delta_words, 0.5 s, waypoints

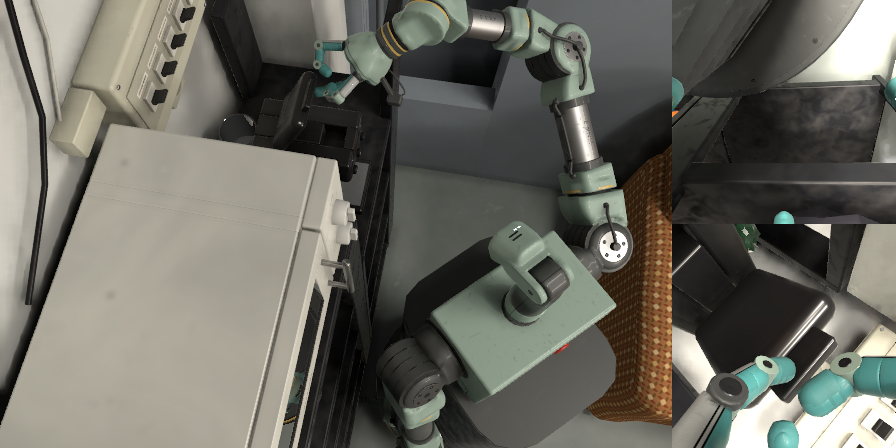R -101 1002 622, -81 53 -24, -51 -85 -15, 10, tips 0 0 146, 16 9 109, -17 9 108. L 29 2015 120, -8 99 9, 25 11 -96, 142, tips 0 82 147, 71 -41 147, -71 -41 147. Camera 2484, -7 94 34, 100 7 0

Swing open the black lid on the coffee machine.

R left 14 up 6 away 2 cw 1 open 1t500500499i500500500m500500501 L right 0 tipaway 0
